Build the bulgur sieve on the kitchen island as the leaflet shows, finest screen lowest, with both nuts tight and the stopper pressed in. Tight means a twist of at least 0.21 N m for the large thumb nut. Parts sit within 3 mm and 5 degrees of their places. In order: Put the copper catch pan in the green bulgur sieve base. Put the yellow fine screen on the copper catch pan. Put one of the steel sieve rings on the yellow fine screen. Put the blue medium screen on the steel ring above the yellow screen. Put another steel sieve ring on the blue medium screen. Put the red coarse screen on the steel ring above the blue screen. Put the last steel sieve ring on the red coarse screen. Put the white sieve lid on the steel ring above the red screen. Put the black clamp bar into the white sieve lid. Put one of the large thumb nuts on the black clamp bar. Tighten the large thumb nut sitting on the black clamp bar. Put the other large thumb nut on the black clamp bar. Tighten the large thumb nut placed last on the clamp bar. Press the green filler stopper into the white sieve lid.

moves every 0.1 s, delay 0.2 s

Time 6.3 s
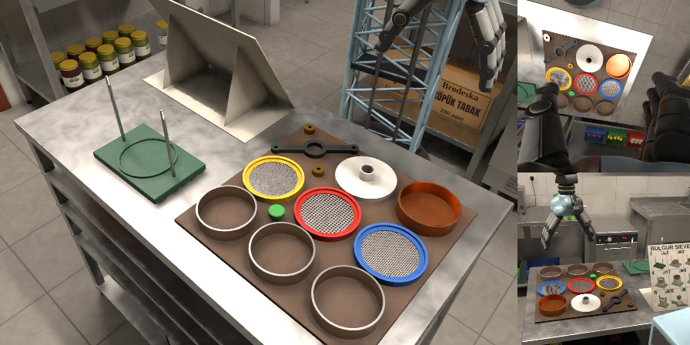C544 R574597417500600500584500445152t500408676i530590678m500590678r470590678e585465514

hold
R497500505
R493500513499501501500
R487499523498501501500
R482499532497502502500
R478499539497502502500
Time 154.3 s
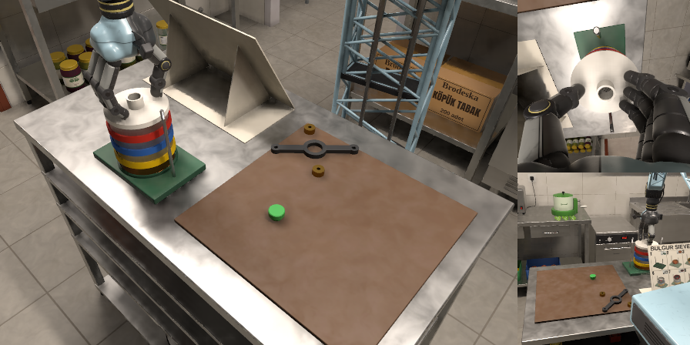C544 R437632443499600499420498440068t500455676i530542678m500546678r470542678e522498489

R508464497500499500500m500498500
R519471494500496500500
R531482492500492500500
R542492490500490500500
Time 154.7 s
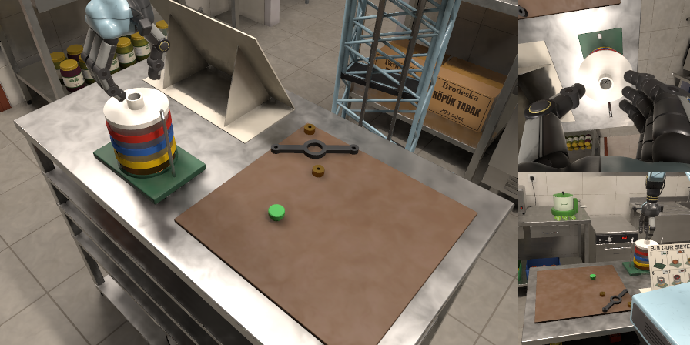C544 R439620443499600499420498440065t500455676i530542678m500543678r470542678e526492492

R547497489501489500500
R550500489501489499500
R549501488501488499500
R549501488501488499500
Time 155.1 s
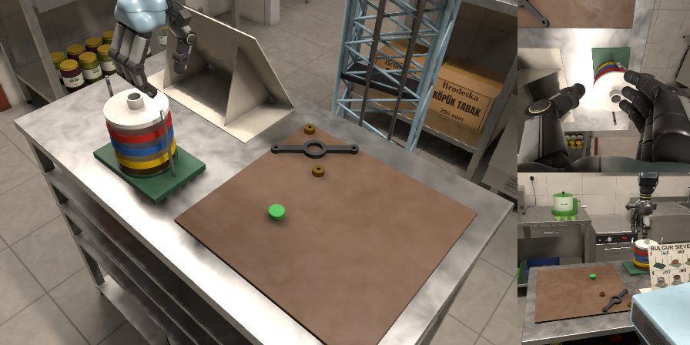C544 R455617439498600498430498429065t500455676i530542678m500543678r470542678e535484493

R549501489501489500500
R549501490500489500500
R548504494500488499500
R545508499500488499500e519490501
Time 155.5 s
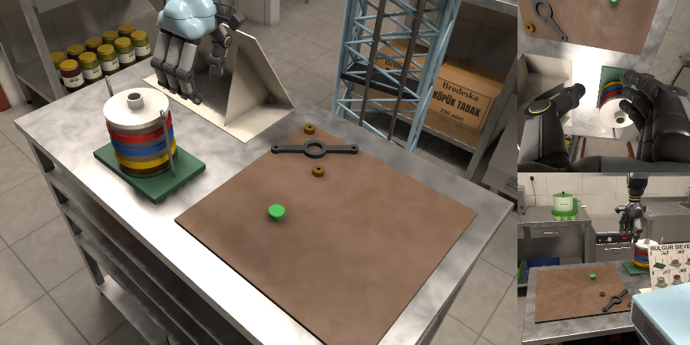C544 R475618434499600499442498419064t500455676i530542678m500543678r470542678e544478493

R543514504501488499500
R543518510501488500500
R543522515501487500500
R542524518500487499500
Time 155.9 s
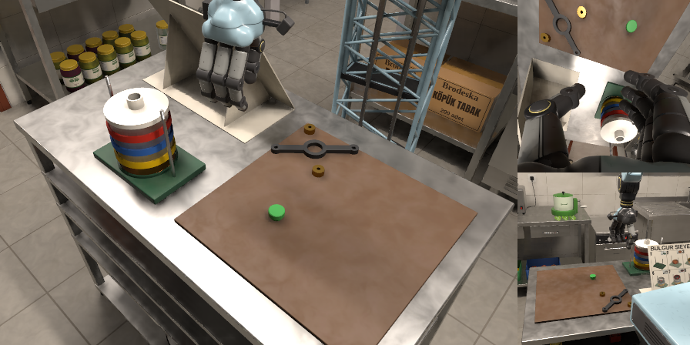C544 R493621434499600499456499410064t500455676i530542678m500543678r470542678e552473494

R541524519500487499500
R540525519500488499500
R541527519501488500500
R540528518501487500500
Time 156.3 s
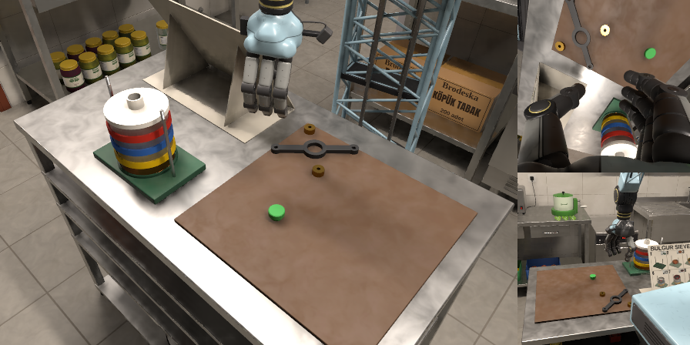C544 R509631441500600499473499404064t500455676i530542678m500543678r470542678e556471495

R539527516500487500500
R534525514500488499500
R529524512500490499500
R519526508500494500500
